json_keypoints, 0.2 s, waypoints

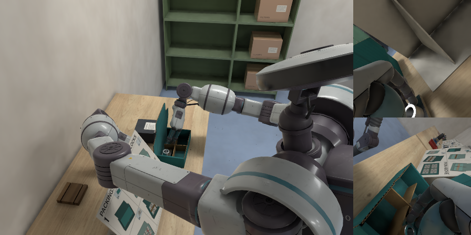R 697 -258 55, 27 16 -95, -48 87 1, 28, tips 21 32 153, 30 79 155, 5 81 154. L 785 -31 40, 7 -18 -98, 93 37 0, 25, tips 22 -35 153, 30 -80 154, 5 -81 155. Base. Camera 8 563 1018, 49 -62 -61, -79 -62 -1
{"right": {"points": [664.7, -278.2, 169.1, 708.9, -279.4, 55.0, 685.6, -237.4, 55.6], "thumb": [21.3, 31.6, 153.0], "index": [30.2, 79.2, 154.7], "middle": [5.4, 80.9, 154.2]}, "left": {"points": [776.8, -9.2, 158.2, 806.0, -22.5, 40.3, 764.1, -39.5, 40.5], "thumb": [21.8, -34.7, 153.0], "index": [29.7, -80.1, 154.3], "middle": [5.2, -80.7, 154.5]}, "base": [0.0, 0.0, 0.000]}

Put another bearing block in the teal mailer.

{"right": {"points": [665.2, -278.9, 192.1, 709.7, -280.6, 78.0, 686.1, -237.8, 78.6], "thumb": [21.4, 31.4, 152.2], "index": [30.2, 80.2, 154.7], "middle": [5.4, 81.9, 155.2]}, "left": {"points": [776.6, -9.3, 158.4, 799.1, -25.3, 40.6, 770.6, -36.8, 40.7], "thumb": [22.6, -46.3, 150.1], "index": [30.1, -73.7, 152.5], "middle": [5.5, -76.2, 153.3]}, "base": [0.0, 0.2, 0.000]}
